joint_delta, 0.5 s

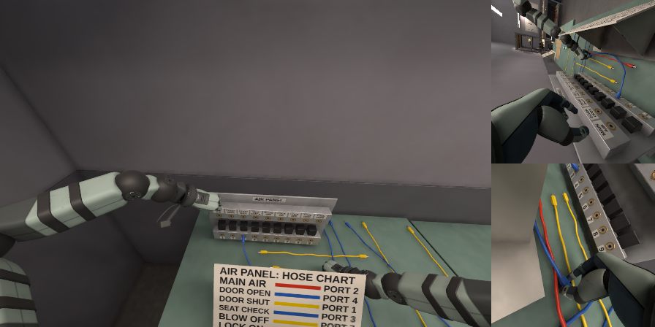R joints 96 55 27 103 -2 14 -90, 444 -289 838, 0 -8 -100, 83 55 -5, 3, tips 12 27 105, 13 48 106, 5 38 53, -9 36 47. L joints 118 60 69 115 39 -11 -126, 506 161 1134, 50 0 -86, -1 100 0, 16, tips 12 -19 104, 13 -60 106, 5 -36 62, -9 -34 55. Torso joints 842. Base. Camera 142 9 1593, 81 9 -58, 11 -99 0

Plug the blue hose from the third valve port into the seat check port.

R564507489499538458490497t502518494i502483493m500500500r500499500 L500500500500500500500499t500499500i500500500m500500500r500500500 B500500500
